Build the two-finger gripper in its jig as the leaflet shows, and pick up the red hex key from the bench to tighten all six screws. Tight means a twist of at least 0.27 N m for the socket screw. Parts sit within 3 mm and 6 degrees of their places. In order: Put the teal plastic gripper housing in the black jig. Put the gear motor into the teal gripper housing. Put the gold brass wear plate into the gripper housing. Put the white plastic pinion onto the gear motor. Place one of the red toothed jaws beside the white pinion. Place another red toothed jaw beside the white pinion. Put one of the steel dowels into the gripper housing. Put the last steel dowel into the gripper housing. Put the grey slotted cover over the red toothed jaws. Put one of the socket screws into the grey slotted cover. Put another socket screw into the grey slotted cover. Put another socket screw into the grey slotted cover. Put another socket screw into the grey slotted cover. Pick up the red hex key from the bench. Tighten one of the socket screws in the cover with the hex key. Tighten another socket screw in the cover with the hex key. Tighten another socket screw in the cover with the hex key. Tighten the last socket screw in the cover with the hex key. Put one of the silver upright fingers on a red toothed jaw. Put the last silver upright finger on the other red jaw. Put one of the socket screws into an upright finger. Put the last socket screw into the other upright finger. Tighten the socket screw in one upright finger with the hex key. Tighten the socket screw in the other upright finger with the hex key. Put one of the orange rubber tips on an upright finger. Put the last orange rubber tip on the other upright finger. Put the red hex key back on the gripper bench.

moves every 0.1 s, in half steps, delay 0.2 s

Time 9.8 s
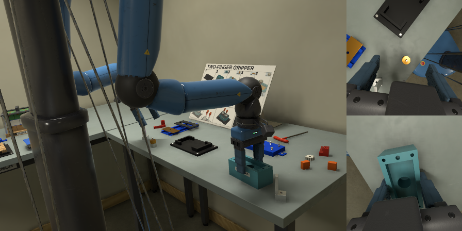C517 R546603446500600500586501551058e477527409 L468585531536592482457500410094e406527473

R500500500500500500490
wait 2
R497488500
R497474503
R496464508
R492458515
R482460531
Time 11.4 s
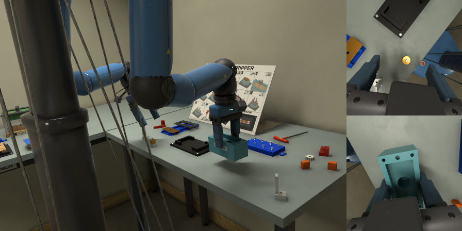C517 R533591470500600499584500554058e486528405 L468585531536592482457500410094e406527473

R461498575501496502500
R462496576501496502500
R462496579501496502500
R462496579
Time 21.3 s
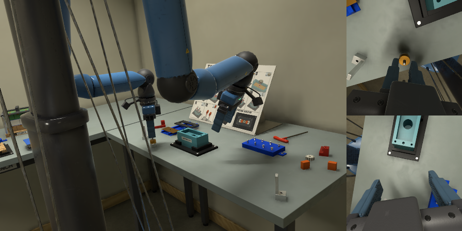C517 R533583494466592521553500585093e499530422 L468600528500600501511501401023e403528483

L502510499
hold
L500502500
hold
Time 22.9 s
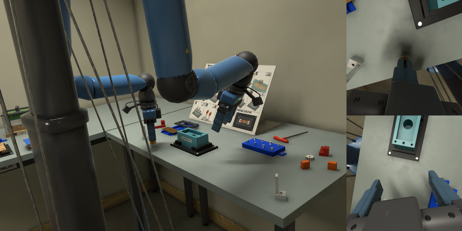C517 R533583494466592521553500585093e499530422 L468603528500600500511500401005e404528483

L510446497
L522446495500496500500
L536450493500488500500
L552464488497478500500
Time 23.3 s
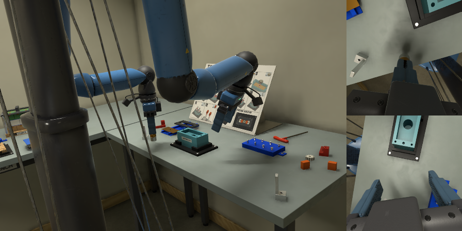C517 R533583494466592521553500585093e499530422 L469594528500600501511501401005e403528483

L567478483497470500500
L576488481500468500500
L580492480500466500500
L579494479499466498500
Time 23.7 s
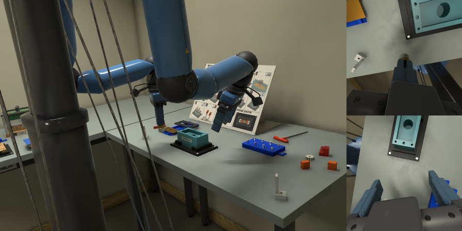C517 R533583494466592521553500585093e499530422 L480586525500600500526500404005e409530489

L577496480499466498500
L568500482500470500500
L557504487500476500500
L539510491
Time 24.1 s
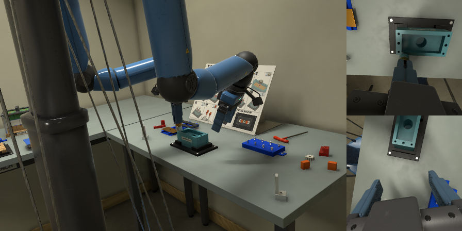C517 R533583494466592521553500585093e499530422 L498585521500600500550500414005e422530495

L523516494499496498500
L512516495
L506514498
L502512499
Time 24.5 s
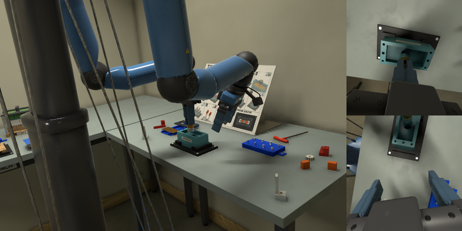C517 R533583494466592521553500585093e499530422 L507588519499600500560500420005e431529497

L500510500
L500506500
L500504500
hold
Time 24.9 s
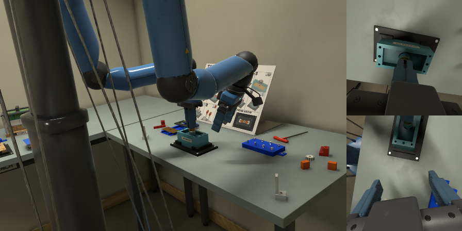C517 R533583494466592521553500585093e499530422 L508591518500600500560500420005e431529497

hold
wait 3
L497498500
hold
L499502498
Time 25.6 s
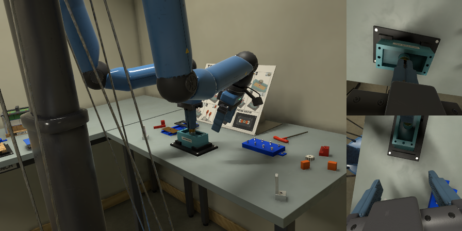C517 R533583494466592521553500585093e499530422 L508591518500600500560500420005e431529497

hold
L500502500
L498502501
L498504501
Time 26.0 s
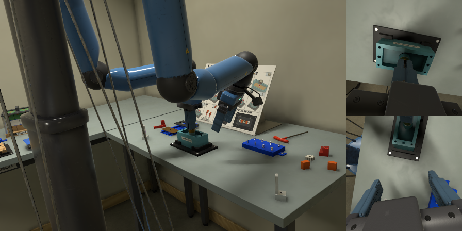C517 R533583494466592521553500585093e499530422 L508592518500600500560500420005e431529497

hold
hold
L500500500
hold
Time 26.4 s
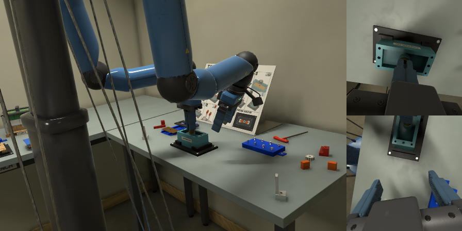C517 R533583494466592521553500585093e499530422 L508593518500600500560500420005e431529497

hold
L500500500
L500502500
L499504498
L499506498
L500510500
L500512500
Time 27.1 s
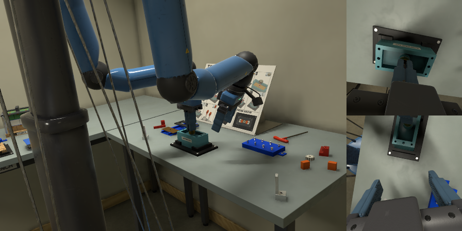C517 R533583494466592521553500585093e499530422 L508593518500600500560500420005e431529497

L500512500
L500510500
L500510500
L500508500
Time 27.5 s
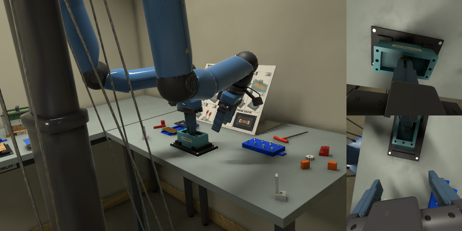C517 R533583494466592521553500585093e499530422 L508596518500600500560500420005e431529497

L500506500
hold
hold
L499500498
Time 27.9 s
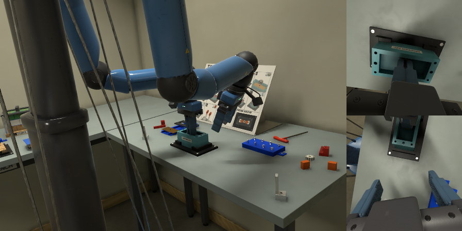C517 R533583494466592521553500585093e499530422 L508598518500600500560500420005e432529497

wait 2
L500500500
L500502500
L500502500
L500502500
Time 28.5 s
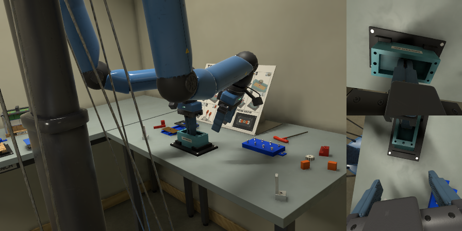C517 R533583494466592521553500585093e499530422 L508599518500600500560500420005e432529497

L500502500
L500502500
L500502500
hold
hold
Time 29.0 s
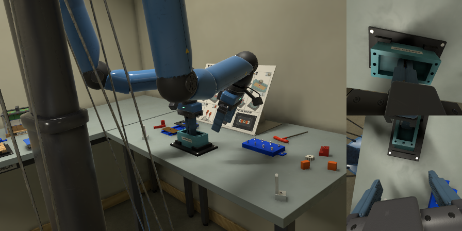C517 R533583494466592521553500585093e499530422 L508599518500600500560500420005e432529497

L500502500500500500514
L500502500500500500511
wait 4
L500502500
hold
hold
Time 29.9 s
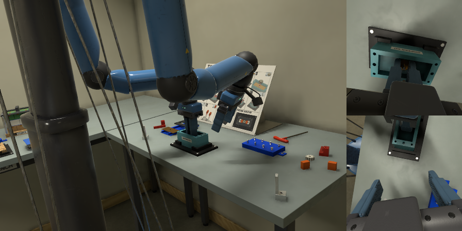C517 R533583494466592521553500585093e499530422 L508599518500600500560500420016e432529497

hold
L500490500
L498476501500500500504
L498466504
L496462508500502500508
L492466515500514500500
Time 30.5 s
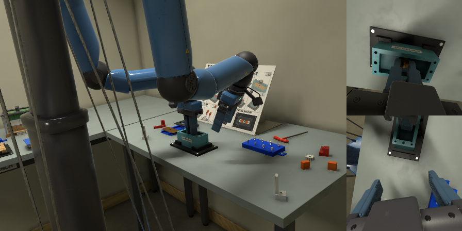C517 R533583494466592521553500585093e499530422 L507596518500600500560500420016e431529497

L489474522500526500504
L487486529500532500500
L484494534500534500504
L484498534500534500500
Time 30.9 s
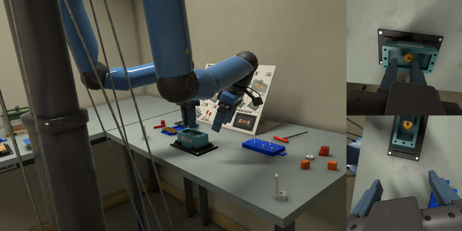C517 R533583494466592522553500585093e499530422 L506589521500600500551500414028e430529497

L484500534501534502504
L484500534501534502500
L484498534500532500504
L484498534500532500500
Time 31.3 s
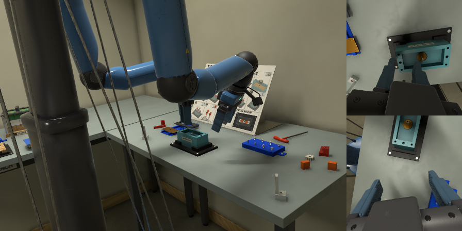C517 R533583494466592521553500585093e499530422 L502589530500600500524500403036e429529498

L484500534500534500504
L485500536502534499500
L485498536502534499504
L484498534501534502500
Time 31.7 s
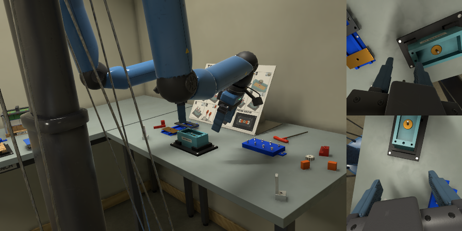C517 R533583494466592521553500585093e499530422 L499589538500600499498500400044e429529499

L484498534501534502504
L484500534500532500500
L484500534500532500504
L484500534500534500500
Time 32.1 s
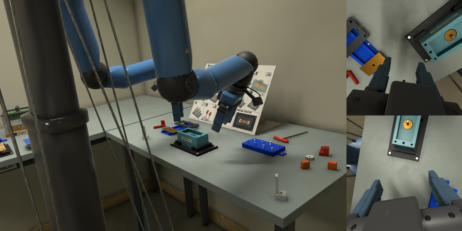C517 R533583494466592521553500585093e499530422 L495588546500600500472500404052e429529501

L484498534500534500504
L484498534501534502500
L484500537503534500500
L482504541502532499500
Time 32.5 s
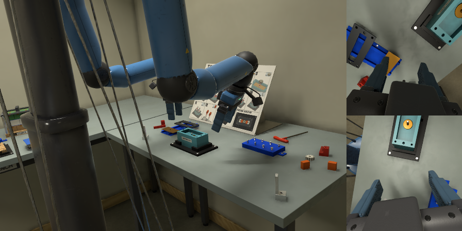C517 R533583494466592521553500585093e499530422 L492588552500600499451500413060e430529503

L481508542500532500500
L481512542500530500500
L482512538500526500505
L486510530501518502500
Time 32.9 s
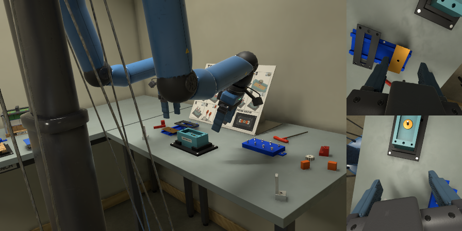C517 R533583494466592522553500585093e499530422 L488590562500600500428500430060e431528507

L489508522501512502500
L493504511
L497500503502502499505
L499498498502500499497
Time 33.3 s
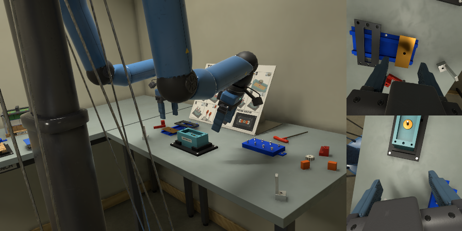C517 R533583494466592521553500585093e499530422 L485592569500600500420500440064e432527509

hold
L500500500
hold
hold
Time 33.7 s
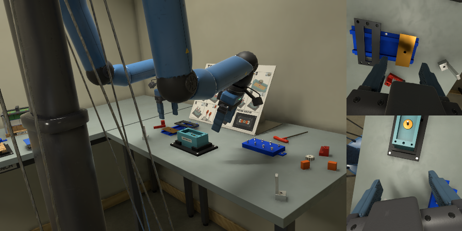C517 R533583494466592521553500585093e499530422 L485592569500600500420501440062e432528509

hold
L500506500
L500512500500500500496
L502522499
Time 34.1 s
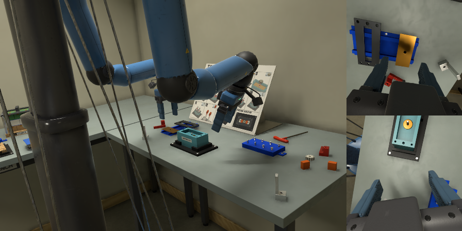C517 R533583494466592521553500585093e499530422 L485592569500600500420500440062e432528509

L500530497500500500492
L499534498
L500536500500500500491
L500534500
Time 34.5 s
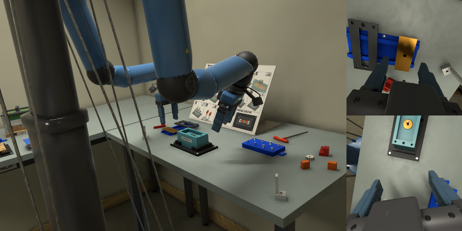C517 R533583494466592521553500585093e499530422 L485598568500600500420500440054e432527509

L500528500
L499522498
L499516498
L499512498
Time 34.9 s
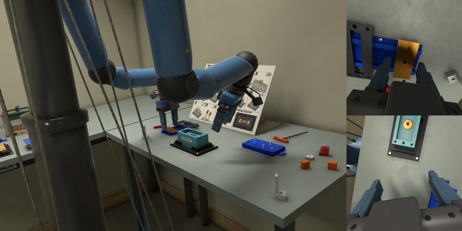C517 R533583494466592521553500585093e499530422 L485605568500600500420500440052e433527510

L500508500500500500503
L500506500
L500504500
hold
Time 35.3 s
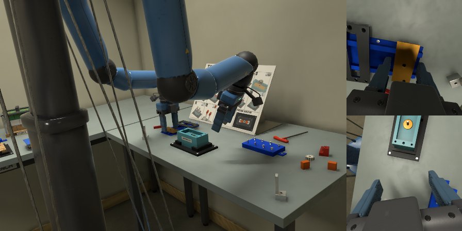C517 R533583494466592521553500585093e499530422 L485608568500600500420500440052e434527511

L500500500500500500503
L500498500500500500496
hold
L499500498
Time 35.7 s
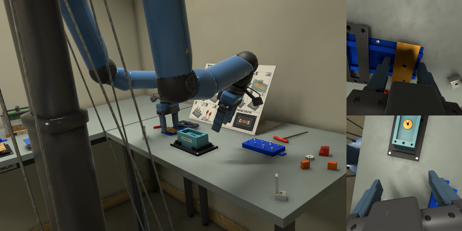C517 R533583494466592521553500585093e499530422 L485608568500600500420500440055e434527511

L499500498500500500506
hold
hold
L500500500
hold
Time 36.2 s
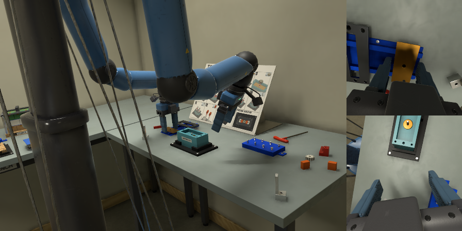C517 R533583494466592521553500585093e499530422 L485608568500600500420500440051e434527511

hold
L500500500500500500486
hold
hold
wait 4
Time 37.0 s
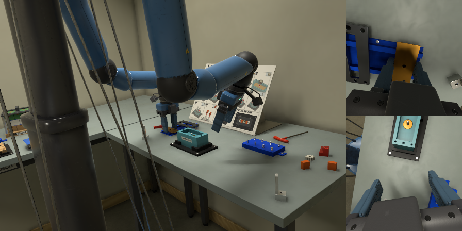C517 R533583494466592521553500585093e499530422 L485608568500600500420500440040e434527511

L500498500500500500495
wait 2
L499488498
L500472497
L503458495
L504450489
L511450478
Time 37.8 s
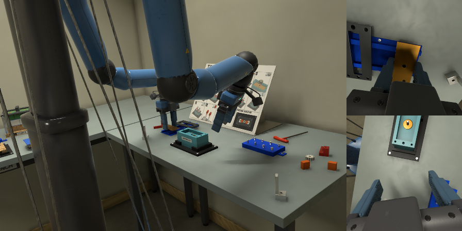C517 R533583494466592521553500585093e499530422 L485603568500600500420500440040e433527509

L517456465
L525470448
L530482436
L534490428
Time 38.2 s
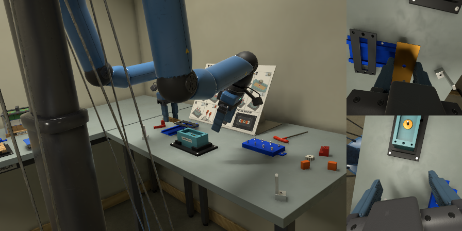C517 R533583494466592521553500585093e499530422 L488594562500600501420500440040e431528506

L535494424
L537496422
L535496424
L535494427
